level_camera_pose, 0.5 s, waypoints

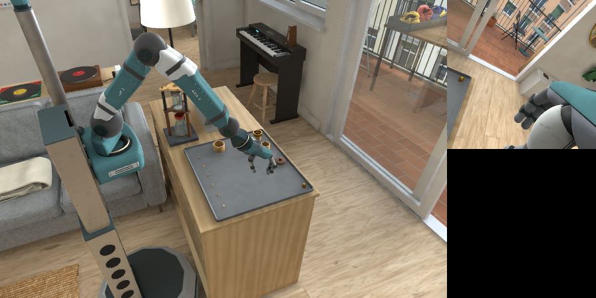R 118 808 900, 3 100 0, 99 -3 -11, 36, tips 15 21 124, 21 72 125, 4 73 125. Base. Camera 1094, -2 62 79, 100 4 0
R529702475503600500599497489036t500500500i500500500m500500500 B500500500

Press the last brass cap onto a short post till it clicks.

R529732475503600499599497489037
